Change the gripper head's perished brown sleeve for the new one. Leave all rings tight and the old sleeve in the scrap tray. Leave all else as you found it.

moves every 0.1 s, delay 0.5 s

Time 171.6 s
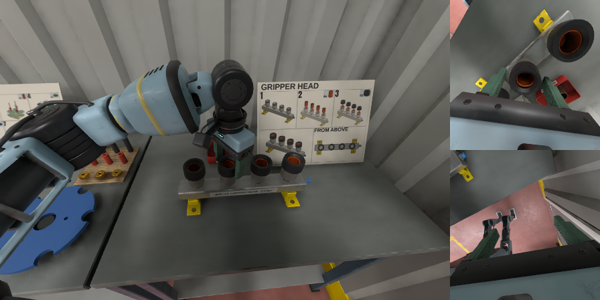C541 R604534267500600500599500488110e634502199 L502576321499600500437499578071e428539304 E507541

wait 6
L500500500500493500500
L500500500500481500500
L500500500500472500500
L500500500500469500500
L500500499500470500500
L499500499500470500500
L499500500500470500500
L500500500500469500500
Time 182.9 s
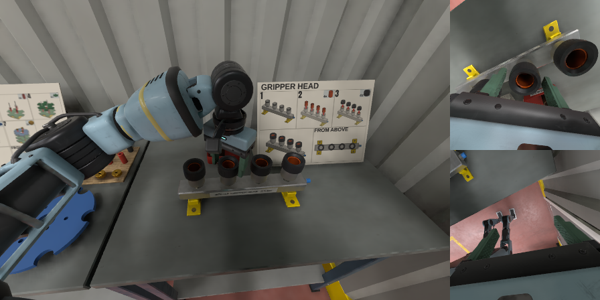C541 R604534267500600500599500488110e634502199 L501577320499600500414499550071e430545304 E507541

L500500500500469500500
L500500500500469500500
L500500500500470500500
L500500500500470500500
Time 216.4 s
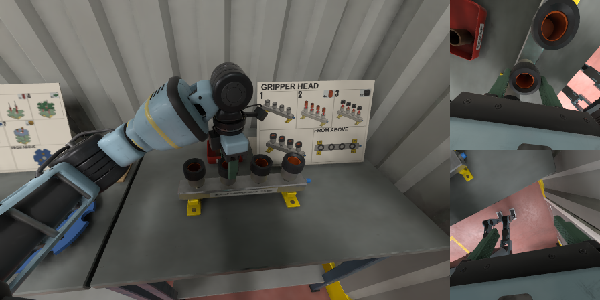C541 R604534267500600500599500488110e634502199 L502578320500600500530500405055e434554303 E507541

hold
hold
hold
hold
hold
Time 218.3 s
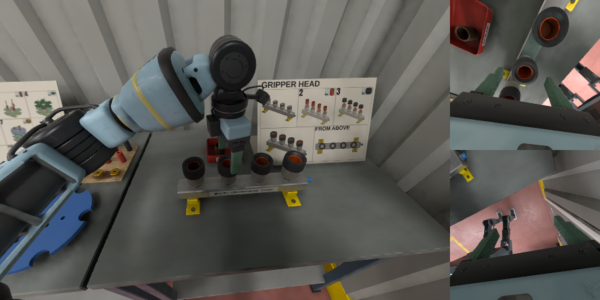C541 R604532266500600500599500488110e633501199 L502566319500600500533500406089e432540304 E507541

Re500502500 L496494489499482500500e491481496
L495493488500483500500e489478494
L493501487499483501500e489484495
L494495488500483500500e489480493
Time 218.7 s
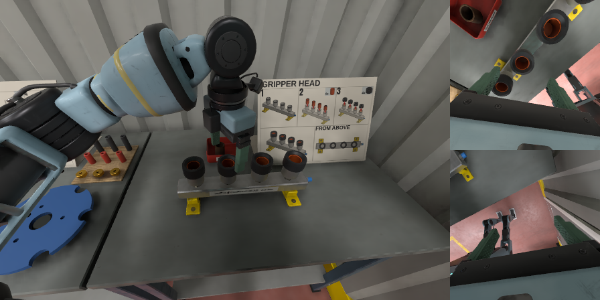C541 R605538271500600500599500488110e635506203 L502566320500600500555500417094e430537308 E507541

L495497489500483499500
L493501488499483500500
L494495488500483500500
L494498488500483500500
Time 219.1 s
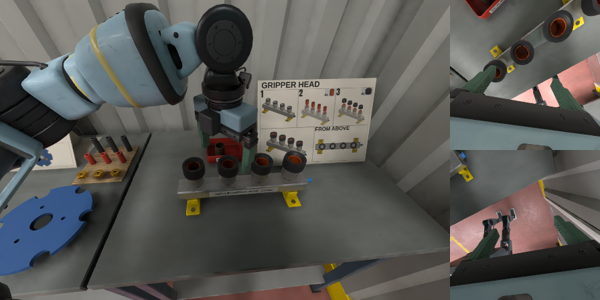C541 R604533266500600500599500488110e634502199 L498559311500600500576500434109e424523301 E507541

L495498489500484500500
L495498489500485500500
L497499493500490500500
hold
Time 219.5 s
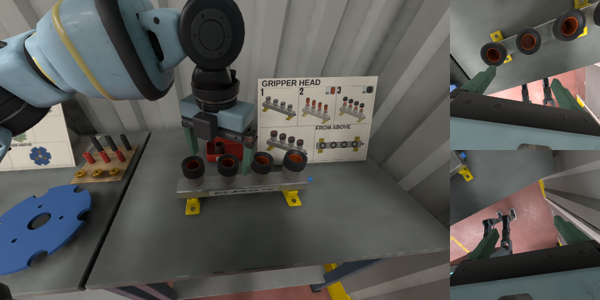C541 R605537271500600500599500488110e635506203 L497562310500600500590500456109e422522303 E507541

hold
hold
hold
hold
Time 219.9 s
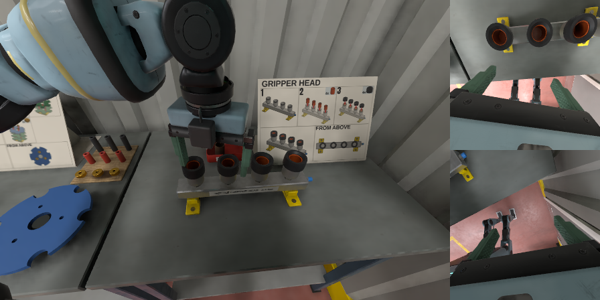C541 R605537271500600500599500488110e635506203 L495561305500600500598500480109e419520302 E507541

hold
hold
hold
hold
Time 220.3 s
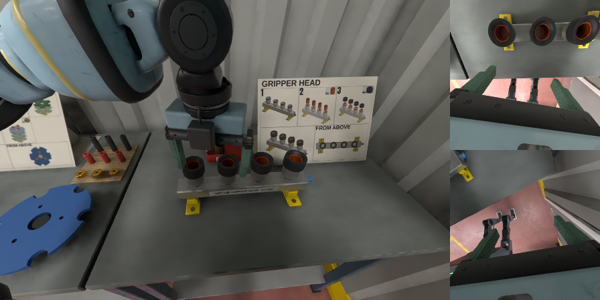C541 R605537271500600500599500488110e635506203 L494561305500600500599500483109e419520302 E507541

hold
hold
hold
hold
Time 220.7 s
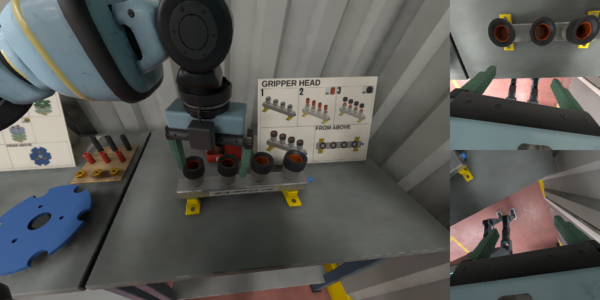C541 R605537271500600500599500488110e635506203 L495561305500600500599500483109e419520302 E507541

done
